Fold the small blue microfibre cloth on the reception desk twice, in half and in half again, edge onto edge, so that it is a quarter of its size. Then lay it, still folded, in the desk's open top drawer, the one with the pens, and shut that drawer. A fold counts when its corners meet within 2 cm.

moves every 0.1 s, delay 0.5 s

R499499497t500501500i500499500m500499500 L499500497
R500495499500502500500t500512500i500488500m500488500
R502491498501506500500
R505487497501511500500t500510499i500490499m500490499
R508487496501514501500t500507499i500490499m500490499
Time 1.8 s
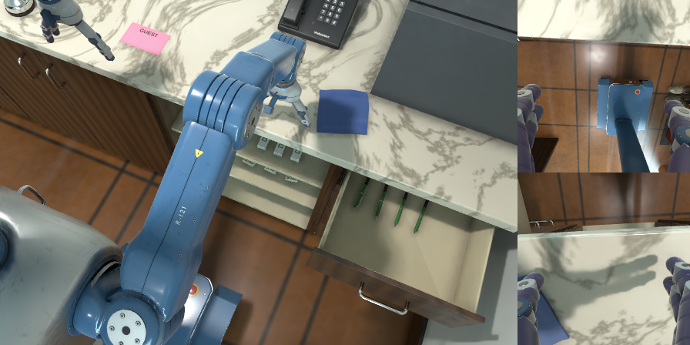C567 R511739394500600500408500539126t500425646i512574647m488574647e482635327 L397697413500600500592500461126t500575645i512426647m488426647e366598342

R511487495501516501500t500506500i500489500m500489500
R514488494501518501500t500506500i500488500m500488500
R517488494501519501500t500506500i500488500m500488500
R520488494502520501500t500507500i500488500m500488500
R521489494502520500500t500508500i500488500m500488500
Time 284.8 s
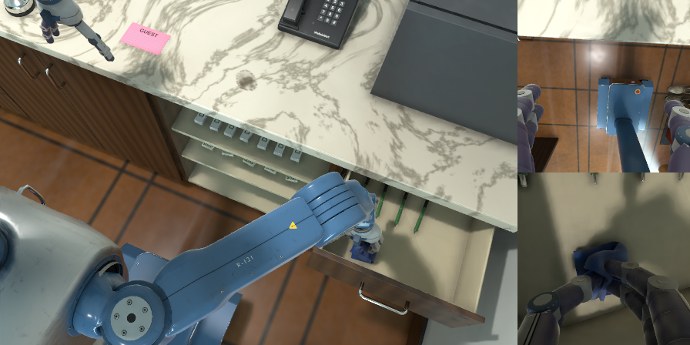C567 R571792322526596488586471458001t500490646i512508647m488508648e523665300 L396697412500600500592500461126t500575645i512426647m488426647e366598342

hold
hold
R497497496500500500500t500509496i500494498m500492496
R496498496501500501500t500501498i500502499m500501498
R495498496501501502500t500491499i500510500m500510499
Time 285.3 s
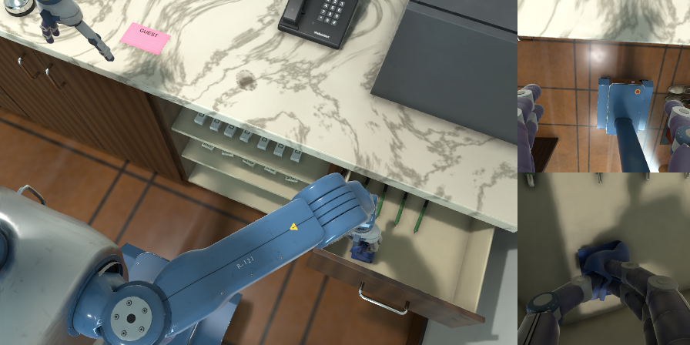C567 R570792323523597489587474457001t500490646i512508647m488508648e523664299 L396697412500600500592500461126t500575645i512426647m488426647e366598342

R495498496501501502500t500488500i500512500m500512499
R495498497501500502500t500488500i500511500m500513499
R495497497t500494500i500506500m500507500
R496497497500500501500t500499500i500502500m500503500
R496496497501500502500
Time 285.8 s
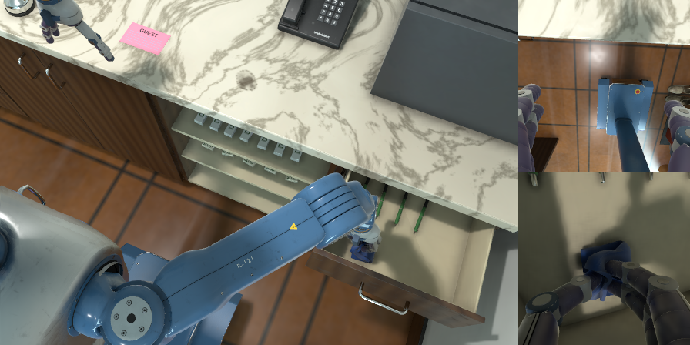C567 R569792323522597490587476457003t500489646i512510647m488509647e523664299 L396697413500600500592500461126t500575645i512426647m488426647e366598342

R496496496501500502500
R495496496501500502500m500499500
R495495497501500502500
R494492498502501503500
R495489497502501504500
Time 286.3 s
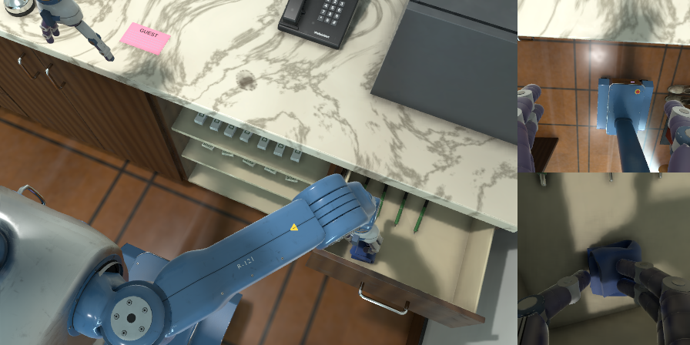C567 R568793324518598491588480457027t500478646i512521647m488522647e524665299 L396697413500600500592500461126t500575645i512426647m488426647e366598342

R496487497502500504500
R497486496
R499484495499500500500
R504483493495501497500
R509482493492501494500
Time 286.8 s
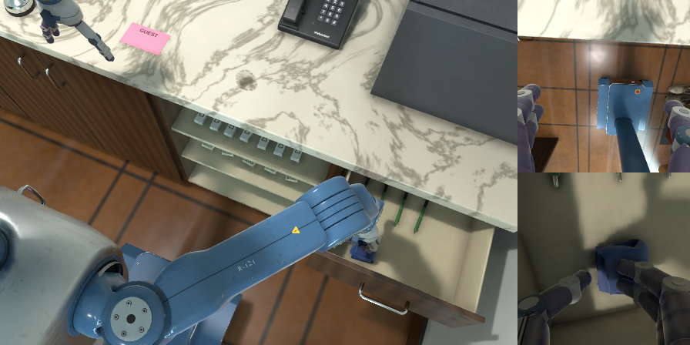C567 R566792325513599495589486456026t500478646i512521647m488521647e524663297 L396697413500600500592500461126t500575645i512426647m488426647e366598342

R513483493489501492500
R515484492487501491500
R515486493487501491500
R513489493489501492500
R507493494493500495500
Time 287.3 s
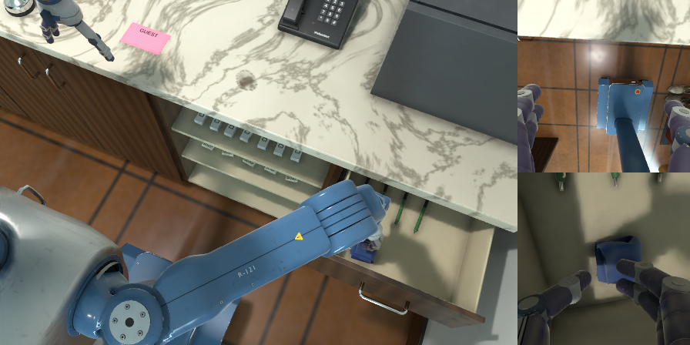C567 R566785324512599493589486456026t500478646i512521647m488521647e526659294 L396697412500600500592500461126t500575645i512426647m488426647e366598342

hold
hold
R501487492501500500500t500505500i500494500m500495500
R502475488504499501500i500490500
R504461482507498503500t500505500i500495500m500495500
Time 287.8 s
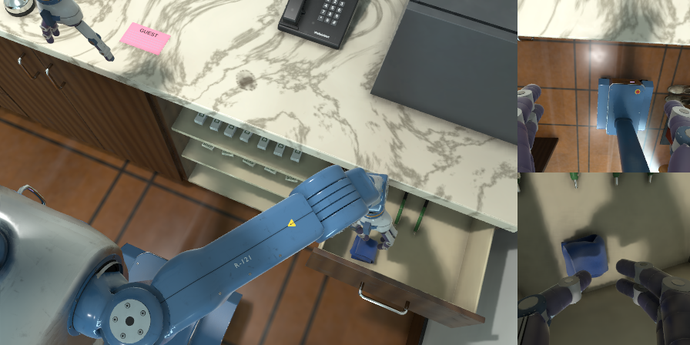C567 R574780322525593474585466460026t500478646i512521647m488521647e522659300 L396697413500600500592500461126t500575645i512426647m488426647e366598342

R505451478509498505500t500505500i500495500m500495500
R503446475510498506500t500505500i500497500m500495500
R497447475510498507500t500502499i500497499m500498499
R487458479505503510500t500506498i500494499m500496499
R479470484499509514500t500502500i500498500m500499500
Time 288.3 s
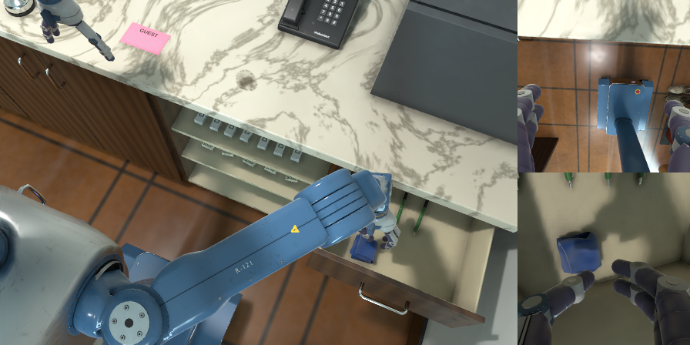C567 R575774321524594477586469461017t500482646i512515647m488517647e524655297 L397697413500600500592500461126t500575645i512426647m488426647e366598342

R472479489495513516500t500504499i500497499m500497499
R467484492494514516500t500498501i500502501m500500501
R464485492495513516500t500498501
R464485492496512517500i500502501
R461484492496511518500i500501500
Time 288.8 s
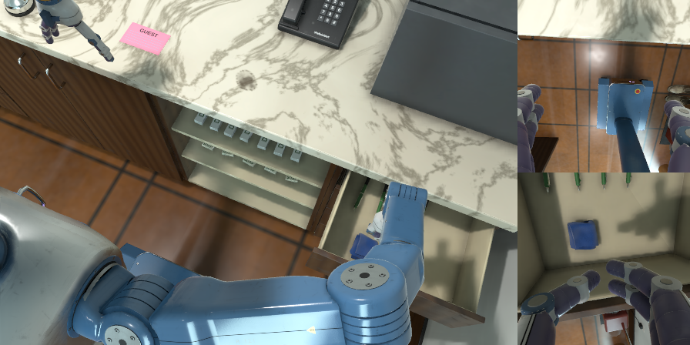C567 R574751313511599493589487457005t500489644i512510646m488511646e531643260 L396697412500600500592500461126t500575645i512426647m488426647e366599342

R460483494496511518500
R459484496496510518500
R459484497496509519500
R458484497496509520500
R460485496496509519500
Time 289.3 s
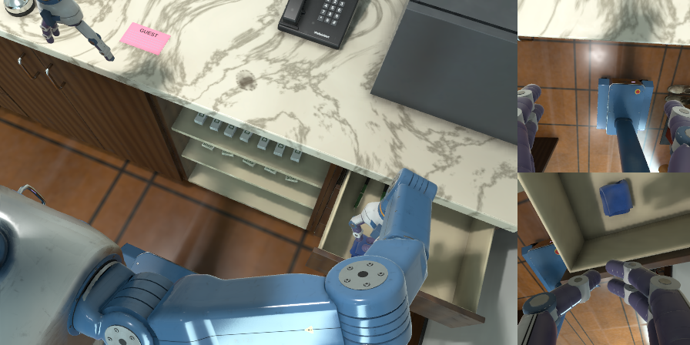C567 R557744313481597486579507439006t500488646i512511647m488511647e530641260 L396697412500600500592500461126t500575645i512426647m488426647e366598342

R458487496496508519500
R458489496497508519500
R459492496497508519500
R460496494496509519500
R460502492495510518500
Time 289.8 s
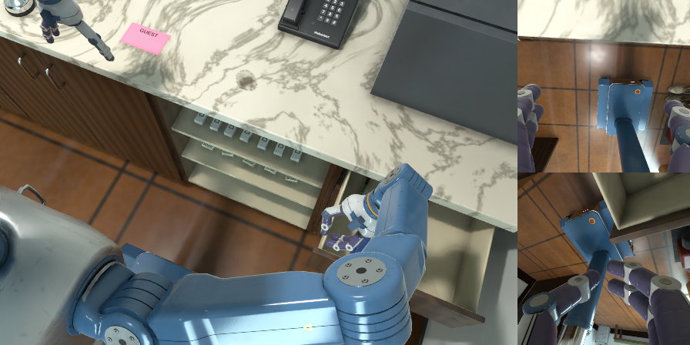C567 R536737314450585486564525427006t500488646i512511647m488511647e529640261 L396697413500600500592500461126t500575645i512426647m488426647e366598342

R460507490495511517500
R462511489494512515500
R463515488493513514500
R467517487492513513500
R470518486492515512500
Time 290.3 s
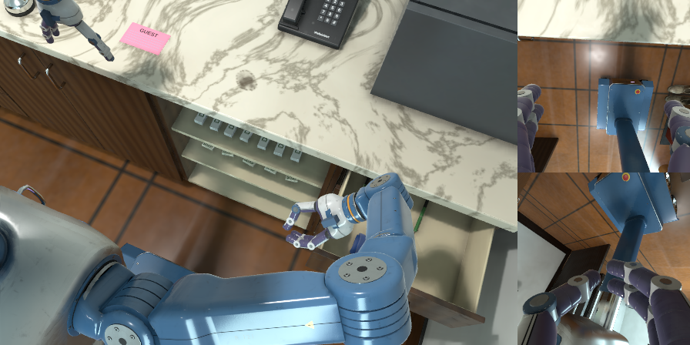C567 R514734315424564490542538418006t500488646i512511647m488511647e530642261 L396697413500600500592500461126t500575645i512426647m488426647e366598342

R475517486492515510500
R477516486491515509500
R481514487490515508500
R484513489490515508500
R488512490490515507500
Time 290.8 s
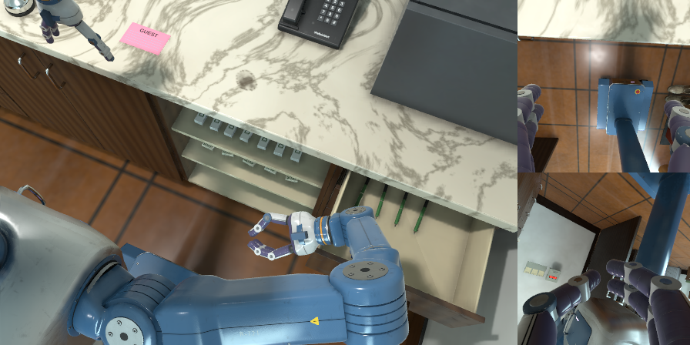C567 R495742312409542502514536408006t500488646i512511647m488511647e532650262 L396697412500600500592500461126t500575645i512426647m488426647e366598342

R491512491490515507500
R494511491490516506500
R496510492489516506500
R499509493490516506500
R502509494490516506500
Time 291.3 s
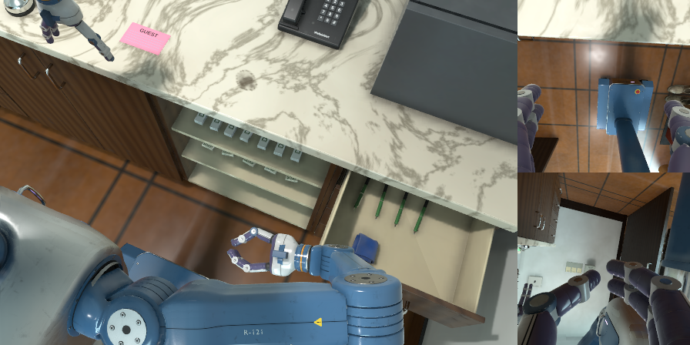C567 R485751309407528522483520403006t500488646i512511647m488511647e534659260 L396697412500600500592500461126t500575645i512426647m488426647e366598342

R505510495491516506500
R507509496491517505500
R510510496491517505500
R513510496491517505500
R515511496492517504500
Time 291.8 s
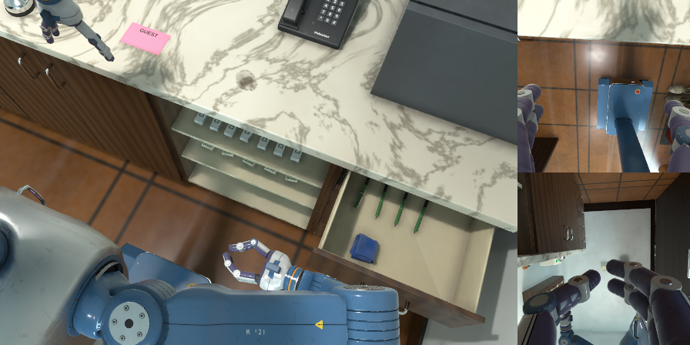C567 R483759307413523543455499411006t500488646i512511647m488511647e534666258 L396697412500600500592500461126t500575645i512426647m488426647e366598342

R517511496492518504500
R520511495493518503500
R522511494494519502500
R525511493494519501500
R527511493494519501500
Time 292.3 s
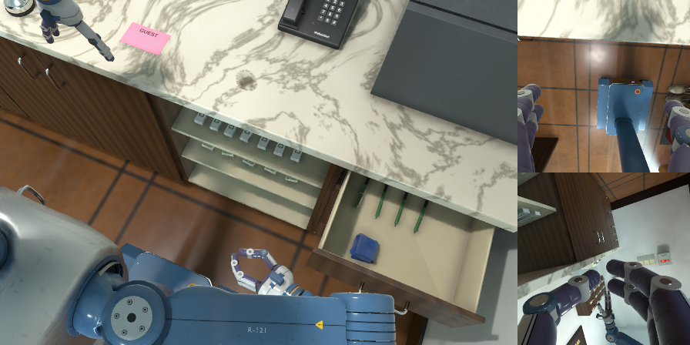C567 R488765307427524564432480429006t500488646i512511647m488511647e534671256 L396697412500600500592500461126t500575645i512426647m488426647e366598342

R530510492494519501500
R531510491495520501500
R533509489496520499500
R534508487497520497500
R536507485497520496500
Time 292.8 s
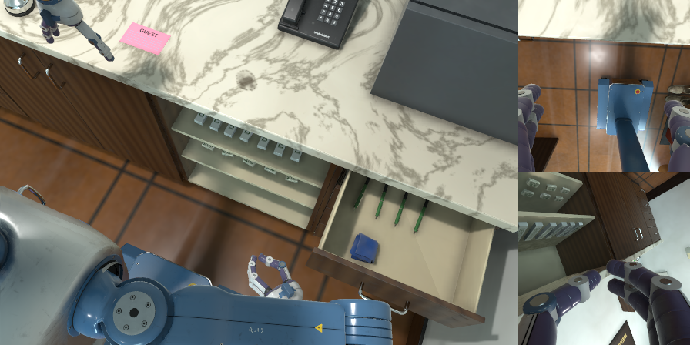C567 R500773305450530581414470458006t500488646i512511647m488511647e534674254 L396697412500600500592500461126t500575645i512426647m488426647e366598342

R537507485498519496500
R537507485498519496500
R533506487498518497500
R527505489498515497500
R518503492499510498500
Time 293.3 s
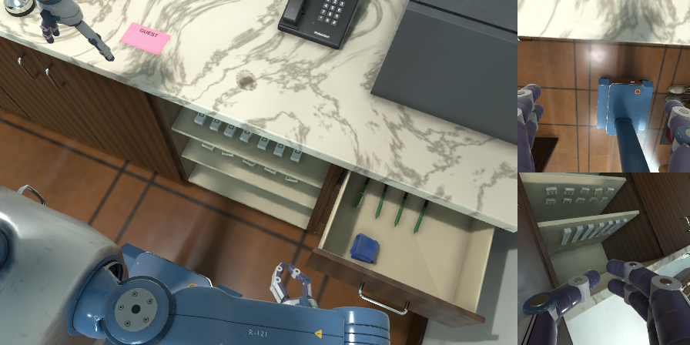C567 R518778301480536591405469492006t500488646i512511647m488511647e533677250 L396697413500600500592500461126t500575645i512426647m488426647e366598342

R509501496
hold
hold
R499499499
R500499499
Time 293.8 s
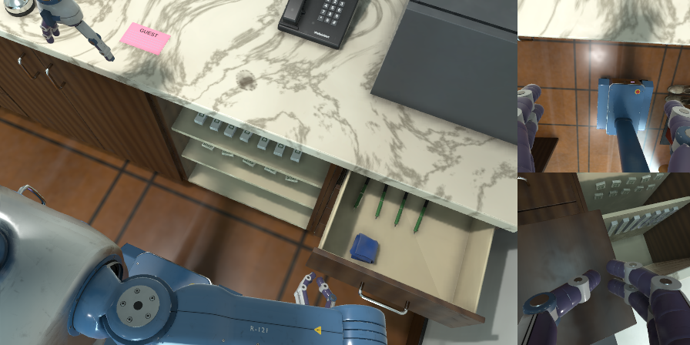C567 R535782295510540591405475521006t500488646i512511647m488511647e533679251 L396697413500600500592500461126t500575645i512426647m488426647e366598342

R501499503
R503499508
R504499511
R505499511
R505499511
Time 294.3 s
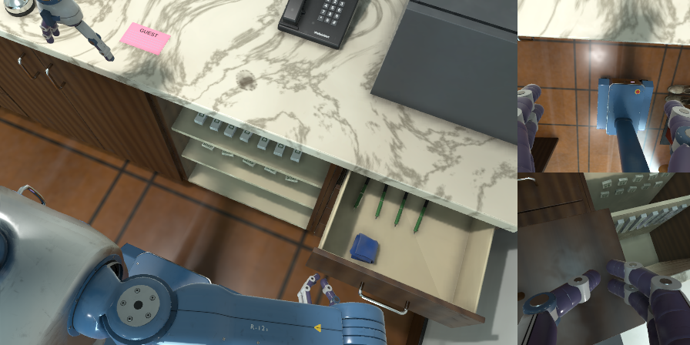C567 R537782294512540591406475523006t500488646i512511647m488511647e533680252 L396697413500600500592500461126t500575645i512426647m488426647e366598342

R505499511
R505499511
R506498514
R509498521
R512499526
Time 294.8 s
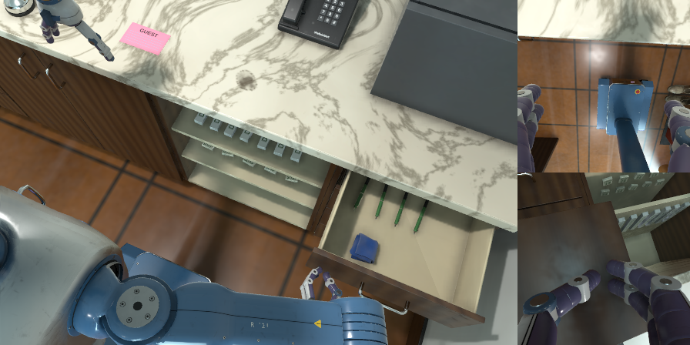C567 R539782299512540591406475523006t500488646i512511647m488511647e533679254 L396697413500600500592500461126t500575645i512426647m488426647e366598342

R513499530
R513499531
R514498532
R514498532
R515499532
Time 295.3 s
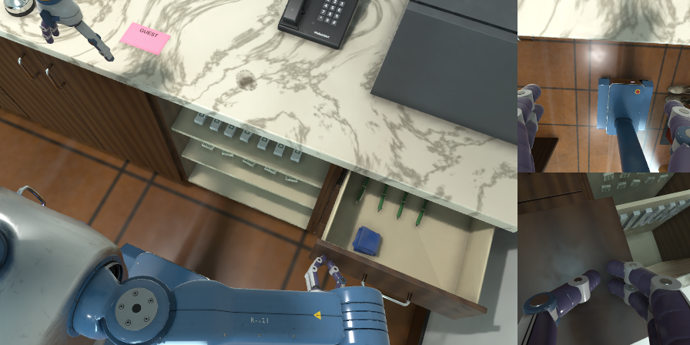C567 R543782308512540591406475523006t500488646i512511647m488511647e533679258 L396697412500600500592500461126t500575645i512426647m488426647e366598342

R514499531
R513499531
R513499531
R514499532
R514498531
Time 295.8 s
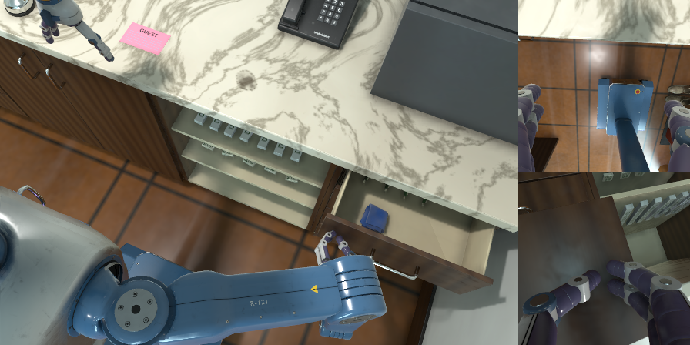C567 R549782323512540591406475523006t500488646i512511647m488511647e533679270 L396697412500600500592500461126t500575645i512426647m488426647e366598342

R514498531
R513498530
R512498528
R510498524
R508499518
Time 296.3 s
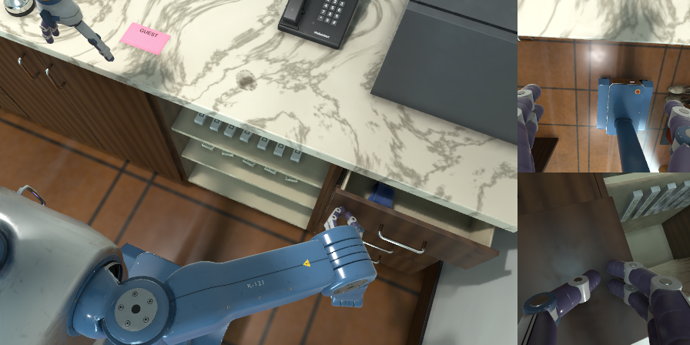C567 R557782341512539591406475523006t500488646i512511647m488511647e530680283 L396697412500600500592500461126t500575645i512426647m488426647e366598342

R505498512
R503498507
R503498505
R503499505
R503499505m500501500
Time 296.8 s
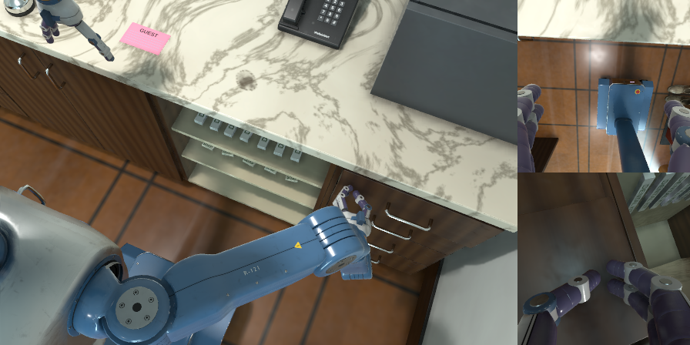C567 R563782356512540591406475523006t500488646i512511647m488511647e526683292 L396697412500600500592500461126t500575645i512426647m488426647e366598342

hold
R501498501
hold
hold
R497498492t500493500i500506500m500507501
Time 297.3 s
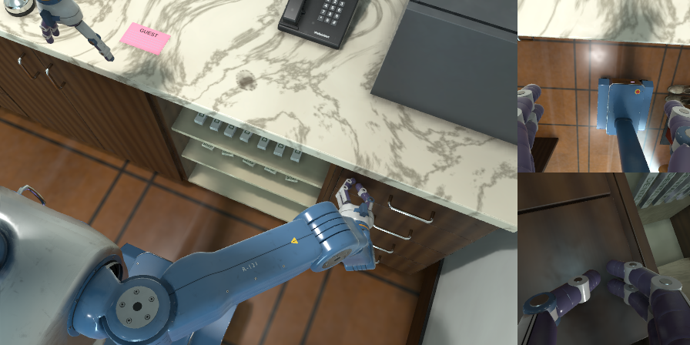C567 R565782361512540591406475523006t500488646i512511647m488511646e524685294 L396697412500600500592500461126t500575645i512426647m488426647e366598342

R493498483t500479500i500518500m500521501
R488497472t500469499i500529500m500532500
R486493465t500470500i500531500m500531500
R485486461m500519499
R485481461t500491500
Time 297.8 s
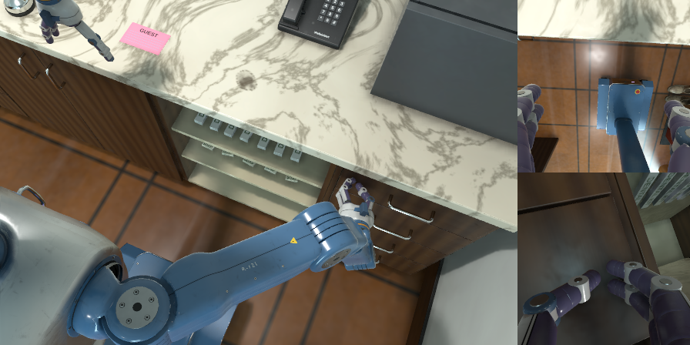C567 R565782361512539591406475523006t500488646i512511647m488511646e524685295 L396697412500600500592500461126t500575645i512426647m488426647e366598342

R485477461
R486476463
R488479468
R491484476
R496490485
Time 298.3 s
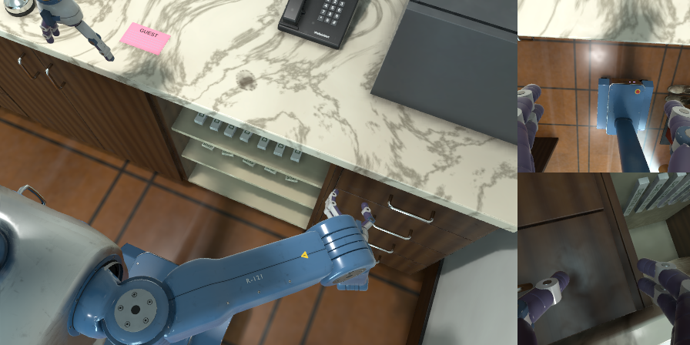C567 R559779346512540591406475524076t500452646i512545647m488546647e528678286 L396697412500600500592500461126t500575645i512426647m488426647e366598342

hold
R500497497
hold
hold
hold
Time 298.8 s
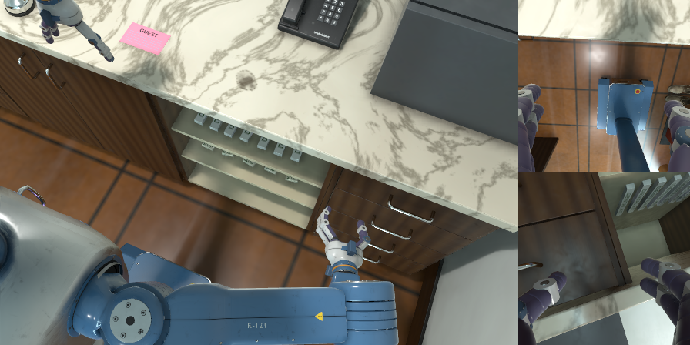C567 R553770332513540591406475524080t500451646i512547647m488548646e534668261 L396697412500600500592500461126t500575645i512426647m488426647e366598342

hold
hold
hold
hold
hold
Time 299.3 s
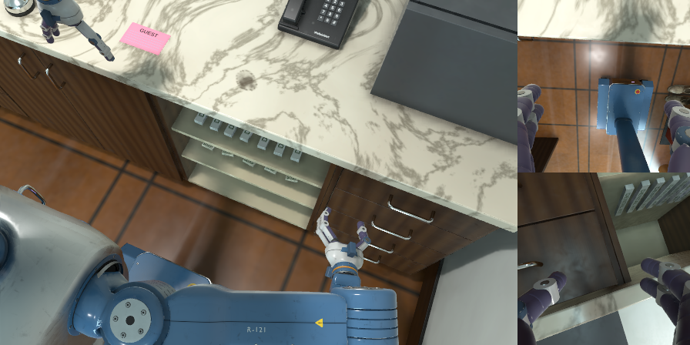C567 R553770332512540591406475523080t500451646i512547647m488548646e534668258 L396697413500600500592500461126t500575645i512426647m488426647e366598342

hold
hold
hold
hold
hold
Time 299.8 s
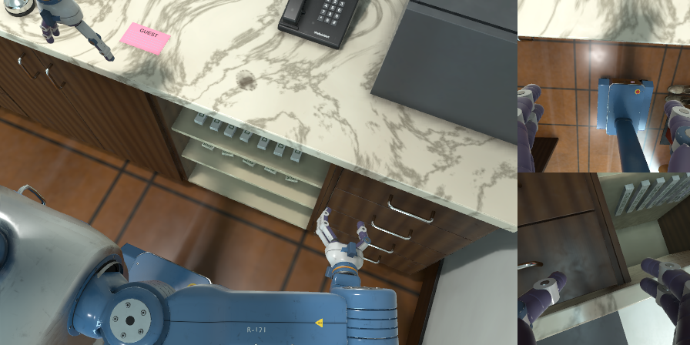C567 R553770332512540591406475523080t500451646i512547647m488548646e534668258 L396697413500600500592500461126t500575645i512426647m488426647e366598342

hold
hold
hold
hold
hold
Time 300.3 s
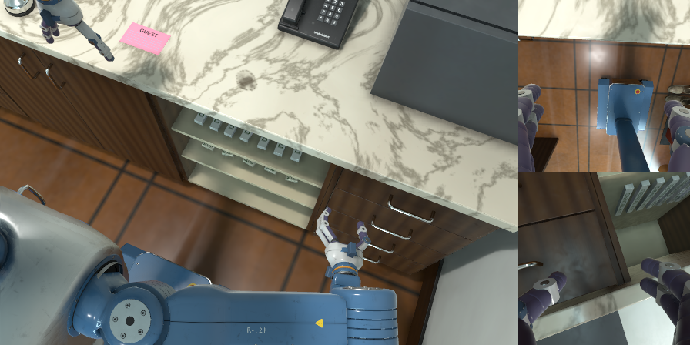C567 R553770332512540591406475523080t500451646i512547647m488548646e534668258 L396697413500600500592500461126t500575645i512426647m488426647e366598342

done
